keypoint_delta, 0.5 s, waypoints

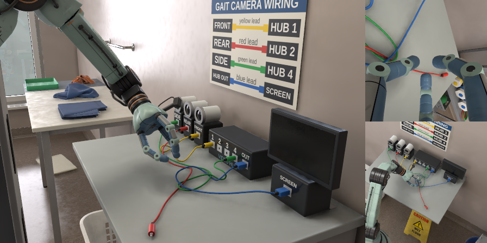R -28 322 794, 54 59 -60, -46 -39 -80, 23, tips 0 -19 147, 17 9 146, -17 10 147. Base. Camera 427, 0 29 96, 100 0 0

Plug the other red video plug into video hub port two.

R517534357425506445397505472i500500500m500500500 B500500500
